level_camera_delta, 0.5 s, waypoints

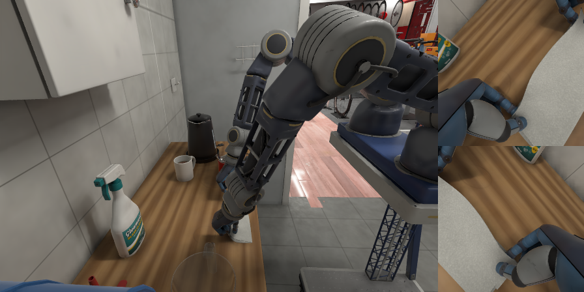R 18 501 657, 30 94 -18, -95 28 -13, 0, tips 13 33 103, 14 45 105, 5 37 56, -8 35 50. L 12 502 477, 33 94 12, 91 -29 -29, 0, tips 13 -32 103, 14 -45 104, 5 -37 55, -8 -36 49. Camera 531, -2 42 91, 100 5 0

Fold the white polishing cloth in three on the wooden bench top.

R496500501500500500500t500495501i499505501m500498504r500499504 L496500500t499503501i499494501m500502504r500501505
